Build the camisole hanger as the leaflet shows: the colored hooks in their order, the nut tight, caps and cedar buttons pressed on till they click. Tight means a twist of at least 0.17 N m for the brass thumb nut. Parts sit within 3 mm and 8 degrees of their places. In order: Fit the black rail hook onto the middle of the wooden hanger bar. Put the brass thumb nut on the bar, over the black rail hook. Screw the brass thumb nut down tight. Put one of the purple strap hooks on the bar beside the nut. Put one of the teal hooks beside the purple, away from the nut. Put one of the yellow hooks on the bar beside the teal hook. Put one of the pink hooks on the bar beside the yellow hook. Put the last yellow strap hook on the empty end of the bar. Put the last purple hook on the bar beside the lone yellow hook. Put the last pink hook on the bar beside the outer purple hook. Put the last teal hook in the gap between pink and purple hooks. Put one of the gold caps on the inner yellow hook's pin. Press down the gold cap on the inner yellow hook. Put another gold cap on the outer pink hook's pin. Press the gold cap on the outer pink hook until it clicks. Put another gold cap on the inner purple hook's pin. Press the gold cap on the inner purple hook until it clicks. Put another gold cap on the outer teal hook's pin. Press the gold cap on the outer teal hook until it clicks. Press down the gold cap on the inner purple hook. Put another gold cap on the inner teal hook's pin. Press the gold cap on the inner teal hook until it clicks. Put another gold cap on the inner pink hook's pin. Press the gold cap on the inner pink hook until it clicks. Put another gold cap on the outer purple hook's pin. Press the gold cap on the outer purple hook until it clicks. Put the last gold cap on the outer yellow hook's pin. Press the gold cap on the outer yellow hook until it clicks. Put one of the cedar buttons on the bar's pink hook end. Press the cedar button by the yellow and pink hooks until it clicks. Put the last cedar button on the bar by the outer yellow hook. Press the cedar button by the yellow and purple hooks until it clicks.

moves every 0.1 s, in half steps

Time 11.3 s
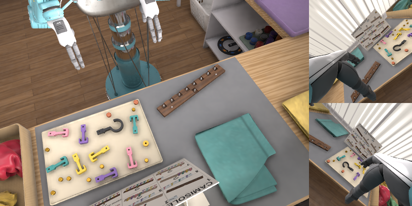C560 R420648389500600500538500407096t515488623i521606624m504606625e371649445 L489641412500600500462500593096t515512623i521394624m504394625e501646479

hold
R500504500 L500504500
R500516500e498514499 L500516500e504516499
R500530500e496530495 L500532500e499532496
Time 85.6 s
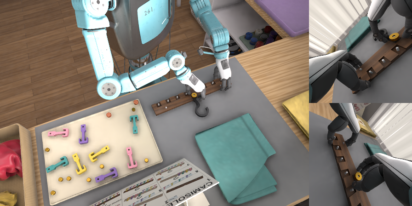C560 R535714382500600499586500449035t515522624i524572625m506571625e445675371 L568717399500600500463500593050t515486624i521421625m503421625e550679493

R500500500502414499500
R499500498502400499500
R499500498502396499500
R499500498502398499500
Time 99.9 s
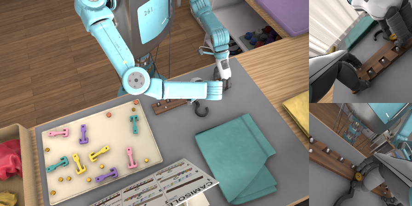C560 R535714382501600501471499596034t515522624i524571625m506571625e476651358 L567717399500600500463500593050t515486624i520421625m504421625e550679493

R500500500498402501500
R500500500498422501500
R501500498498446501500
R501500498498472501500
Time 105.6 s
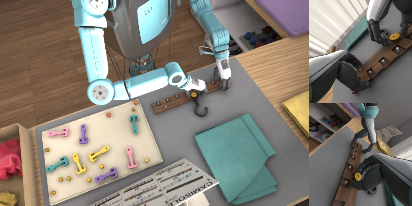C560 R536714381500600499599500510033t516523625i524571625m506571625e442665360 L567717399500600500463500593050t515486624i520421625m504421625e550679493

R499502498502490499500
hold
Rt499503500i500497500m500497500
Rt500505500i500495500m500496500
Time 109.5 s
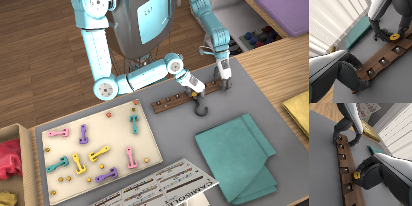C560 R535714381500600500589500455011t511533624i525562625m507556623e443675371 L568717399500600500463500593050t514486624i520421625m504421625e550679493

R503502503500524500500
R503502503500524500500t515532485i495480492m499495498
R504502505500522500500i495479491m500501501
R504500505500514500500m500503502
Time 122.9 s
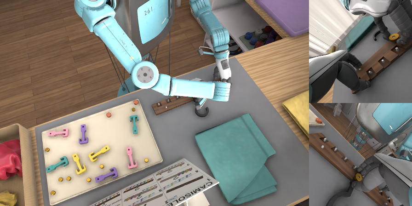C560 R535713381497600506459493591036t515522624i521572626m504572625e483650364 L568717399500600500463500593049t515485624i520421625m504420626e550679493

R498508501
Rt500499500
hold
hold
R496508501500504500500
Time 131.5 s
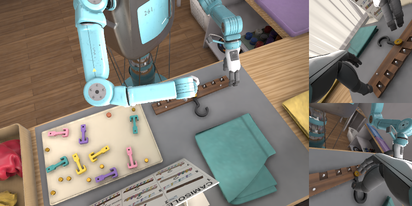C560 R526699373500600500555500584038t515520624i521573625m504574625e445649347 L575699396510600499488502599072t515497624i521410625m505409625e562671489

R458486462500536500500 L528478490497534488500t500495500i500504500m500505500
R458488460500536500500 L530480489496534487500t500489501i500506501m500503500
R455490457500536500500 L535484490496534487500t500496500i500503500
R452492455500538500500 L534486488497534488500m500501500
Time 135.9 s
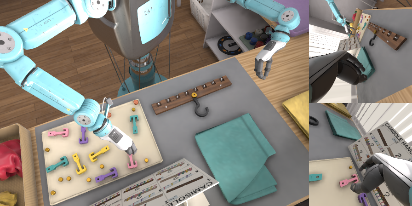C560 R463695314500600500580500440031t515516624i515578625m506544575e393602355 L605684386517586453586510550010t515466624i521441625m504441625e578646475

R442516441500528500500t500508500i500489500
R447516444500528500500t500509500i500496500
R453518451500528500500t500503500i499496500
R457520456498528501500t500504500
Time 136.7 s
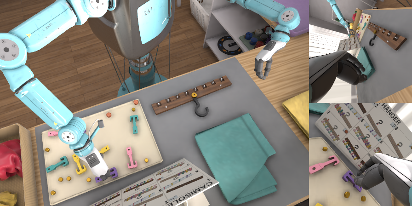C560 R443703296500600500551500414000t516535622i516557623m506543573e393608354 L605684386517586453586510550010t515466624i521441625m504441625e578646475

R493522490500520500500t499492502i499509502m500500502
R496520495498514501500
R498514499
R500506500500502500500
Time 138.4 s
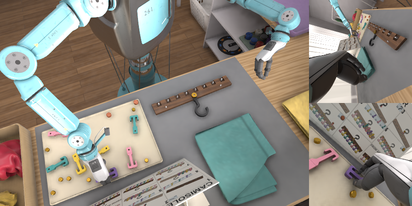C560 R442715293500600500538500408011t515528624i516565625m506544574e396616352 L605684386517586453586510550010t515466624i521441625m504441625e578646475

hold
Rt500503500i499499500
Rt500505500i500496500
Rt500505500
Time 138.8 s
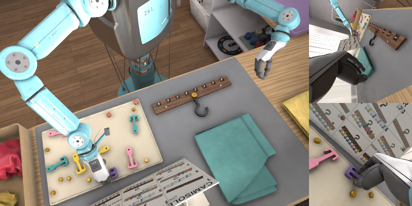C560 R442715293499600500538500408009t515530624i515564625m506544574e396616352 L605684386517586453586510550010t515466624i521441625m504441625e578646475

Rt500504500i500496500
Rt500504500i500496500
Rt500504500i500496500
Rt500504500i500496500
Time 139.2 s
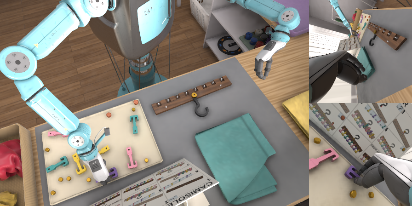C560 R442715293499600500538500408001t515535624i516559625m506544574e396616352 L605684386517586453586510550010t515466624i521441625m504441625e578646475

Rt500502500i500499500
Rt501507497i502492497m500500499
Rt502516494i503484494m500500497
Rt502522491i504478490
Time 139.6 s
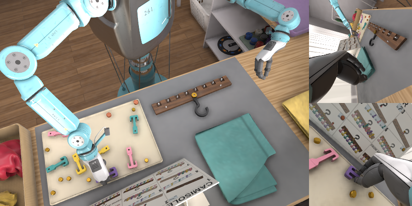C560 R442715293499600500538500408000t515537624i517557625m506544573e396616352 L605684386517586453586510550010t515466624i521441625m504441625e578646475

Rm500500497
Rm500500497
Rt503522491m500500497
Rm500500497
hold
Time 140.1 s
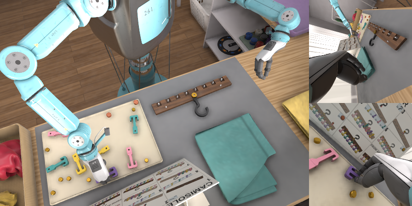C560 R442715293499600500538500408000t515537624i516556625m506544569e396616352 L605684386517586453586510550010t515466624i521441625m504441625e578646475

R500496500m500500497
R500492500
R501488502m500500497
R503488503
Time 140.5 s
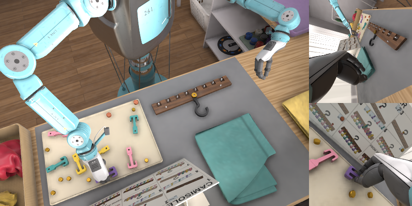C560 R442713293499600500538500408000t515537624i516556625m506544566e395615352 L605684386517586453586510550010t515466624i521441625m504441625e578646475

R503492503t504521491m500501497
hold
hold
hold
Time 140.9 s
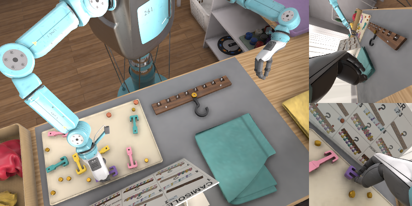C560 R442712294499600500538500408000t515538624i516556625m506545563e395614352 L605684386517586453586510550010t515466624i521441625m504441625e578646475

R503492503
R506486507
R509484510500496500500
R512484513500492500500
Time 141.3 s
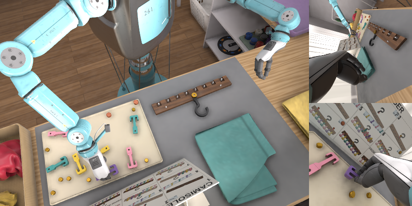C560 R443710295499600500539500408000t515538624i516556625m506545563e394612353 L605684386517586453586510550010t515466624i521441625m504441625e578646475

R518482520500488500500
R521482523500486500500
R522482527500482500500
R528482532499478498500
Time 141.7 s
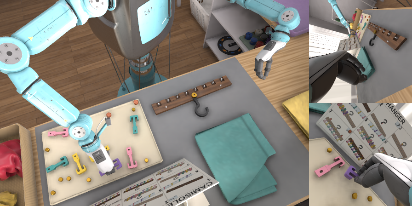C560 R448706300499600500549500413000t515538624i516556625m506545563e393609354 L605684386517586453586510550010t515466624i521441625m504441625e578646475

R531482537499478498500
R535484542500478500500
R540486547500476500500
R543486550500476500500
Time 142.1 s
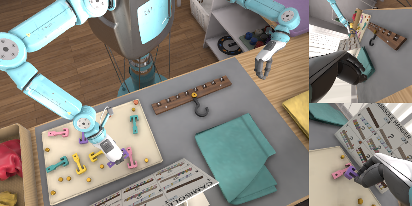C560 R455702308500600499563499422000t515538624i516556625m506545563e392607355 L605684386517586453586510550010t515466624i521441625m504441625e578646475

R547486555500476500500
R550486561500476500500
R554488566501476498500
R557490569501476498500
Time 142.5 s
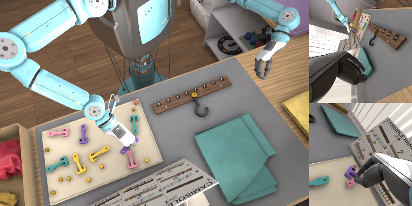C560 R466699321501600499576499435000t515538624i516556625m506545563e393607354 L605684386517586453586510550010t515466624i521441625m504441625e578646475

R559492571500478500500
R562494574500478500500
R567494575499476498500
R567494577501476498500
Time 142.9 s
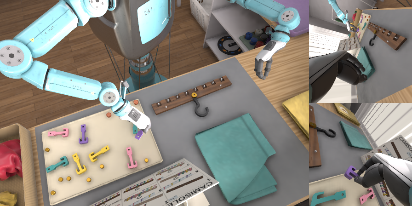C560 R480698337501600498586498449000t515538624i516556625m506545563e395613352 L605684386517586453586510550010t515466624i521441625m504441625e578646475

R567496577502476499500
R568500579500476500500
R568502581500476500500e547560483
R568502579499476498500
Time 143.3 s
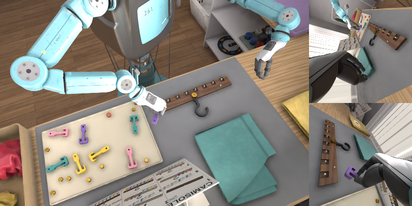C560 R494698353501600499593498464000t515538624i516556625m506545563e403626349 L605684386517586453586510550010t515466624i521441625m504441625e578645475

R565502575499476498500
R563506576502478499500
R562506572502478499500
R559508569500476500500
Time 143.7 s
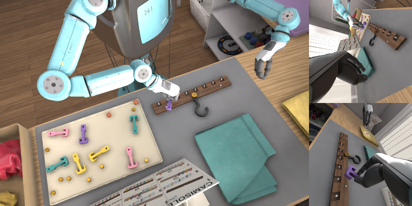C560 R508699369502600500598498481000t515538624i516556625m506545563e416639347 L605684386517586453586510550010t515466624i521441625m504441625e578645474

R556508565499476498500e568546500
R553510562499476498500
R549510555499478498500 L500500500
R544510552500478500500
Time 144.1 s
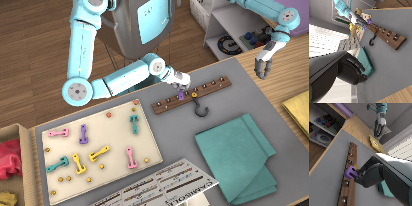C560 R520701382503600499600497498000t515538624i516556625m506545563e430648347 L605684385517586453586510550010t515466624i521441625m504441625e578646475

R539512549502476499500
R537512544501476498500
R534514538499476498500
R530514533500478500500
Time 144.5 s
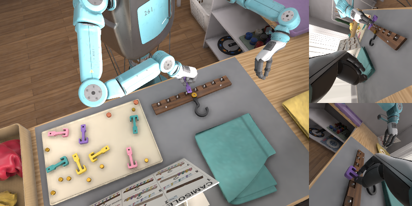C560 R528704392503600500599497516000t515538624i516556625m506545563e441652349 L604684386517586453586510550010t515466624i521441625m504441625e578646475

R525516528502482499500
R519516524502484499500
R516516518499488498500
R514516515499490498500
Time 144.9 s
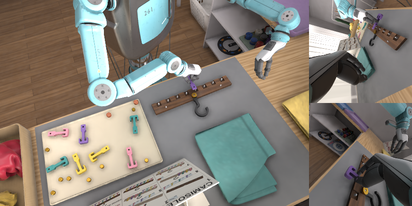C560 R532707397504600501596496528000t515538624i516556625m506545563e447654350 L604684386517586453586510550010t515466624i521441625m504441625e578646475

R512514513
R508514508500498500500
R504514507
R503512503e507500502
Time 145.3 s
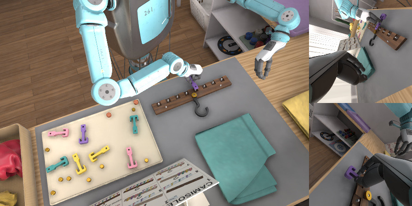C560 R534710399504600501595496530000t515538624i516556625m506545563e449656352 L604684386517586453586510550010t515466624i521441625m504441625e578646475

R502510501
R501508502
R501506502
hold
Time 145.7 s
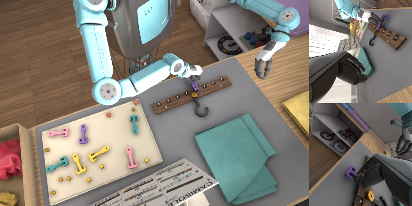C560 R535712400504600501595496530000t515538624i516556625m506545563e449656352 L604684386517586453586510550010t515466624i521441625m504441625e578646475

hold
Rt505521492
hold
R499502498
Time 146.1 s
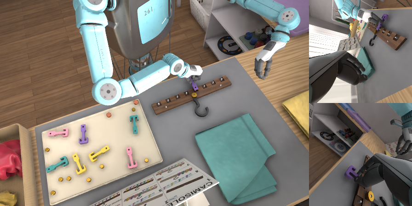C560 R535712400504600501595496530000t516537624i516556625m506545563e449656352 L604684386517586453586510550010t515466624i521441625m504441625e578646475

R499504498502498499500
R499506498502496499500
R499506498501496498500
R499508498501496498500
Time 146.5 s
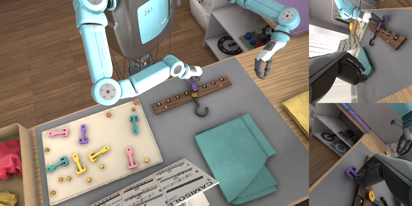C560 R535713399505600502595495532000t517537624i516556625m506545563e449656352 L604684386517586453586510550010t515466624i521441625m504441625e578646475

R498508501
R498508501
R498508501t502521491
R500508500
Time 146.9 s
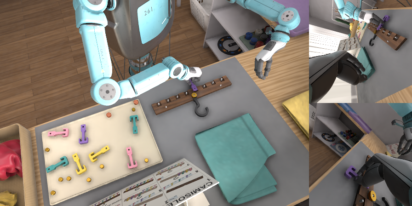C560 R535715399505600503594494533000t517537624i516556625m506545563e448656352 L604684386517586453586510550010t515466624i521441625m504441625e578646475

R500510500
R500510500
R498512501
hold
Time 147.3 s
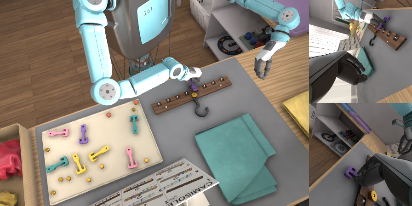C560 R535715399506600502594494533000t517538624i516556625m506545563e448657353 L604684386517586453586510550010t515466624i521441625m504441625e578646475

hold
R498506501
R500500500
R500496500
R500494500502500501500
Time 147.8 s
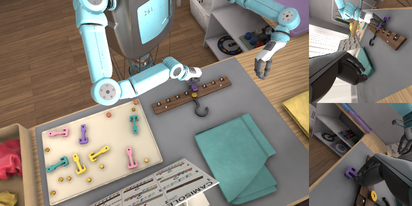C560 R535715399505600502594494533000t517538624i516556625m506545563e449656352 L604684386517586453586510550010t515466624i521441625m504441625e578646475

R500494500507496502500
R501496498511492503500
R501496498514490504500
R501496496516490504500
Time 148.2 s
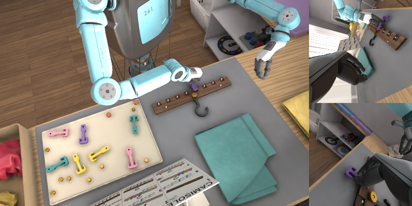C560 R535714399503600510593494537000t517538624i516556625m506545563e449654351 L604684386517586453586510550010t515466624i521441625m504441625e578646475

R501498498516490506500t501521492
R503498497514492506500
R503498497509494504500
R500498500
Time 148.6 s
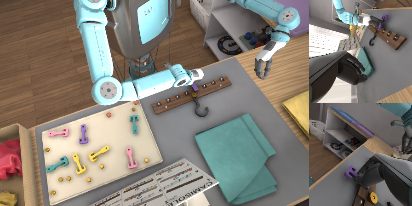C560 R535713399499598519590493542000t516537624i516556625m506545563e451650349 L604684386517586453586510550010t515466624i521441625m504441625e578646475

hold
hold
R501504502493502498500
R499506502485502498500
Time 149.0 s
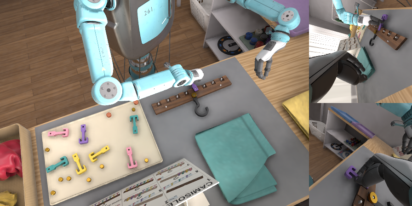C560 R535714399499598518591493542000t516537624i516556625m506545563e451651349 L604684386517586453586510550010t515466624i521441625m504441625e578646475

R499508504482502497500
R501506504482502497500e505506505
R501506502489502497500
R500504500
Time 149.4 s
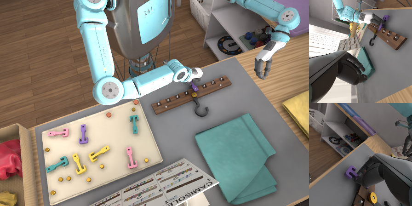C560 R535715399501600506591496541000t516537624i516556625m506545563e452652350 L604684386517586453586510550010t515466624i521441625m504441625e578646475

R500506500
R500506500
R500506500
R500504500
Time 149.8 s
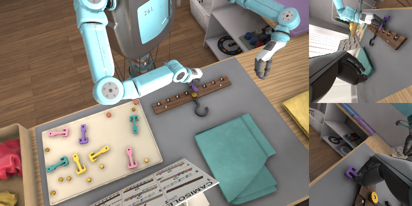C560 R535716399502600506591496541000t516537624i516556625m506545563e452653350 L604684386517586453586510550010t515466624i521441625m504441625e578646475

hold
R500502500
hold
hold
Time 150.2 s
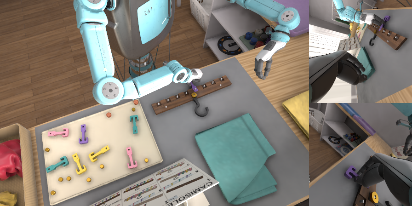C560 R535717399502600506591496541000t516537624i516556625m506545563e452653350 L604684386517586453586510550010t515466624i521441625m504441625e578646475

Rt501516494i503484494
Rt500506498i501494498
Rt500499500i499500500
Rt500499500i499501500
Rt500498500i500502500
Rt500498500
Rt500494500i499506500m500500502
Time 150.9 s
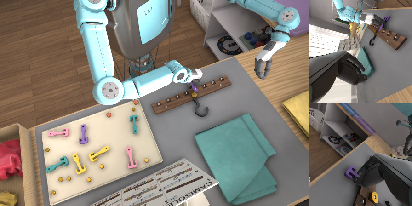C560 R535717399501600506591496541003t516534624i516559625m506545563e452653350 L604684386517586453586510550010t515466624i521441625m504441625e578646475

Rt500494500i499506500
Rt499495500m500499507
Rm500499504
Rm500499507
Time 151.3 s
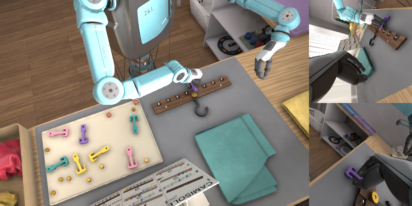C560 R535717399501600506591496541011t515529624i516565625m506544568e452653350 L604684386517586453586510550010t515466624i521441625m504441625e578646475

Rm500500505
Rm500500505
hold
hold
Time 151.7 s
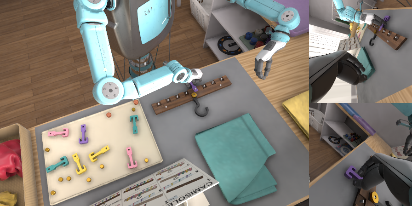C560 R535717399501600506591496541011t515528624i516565625m506543574e452653350 L604684386517586453586510550010t515466624i521441625m504441625e578646475

R498492501
R498486499
R497482497
R495480495
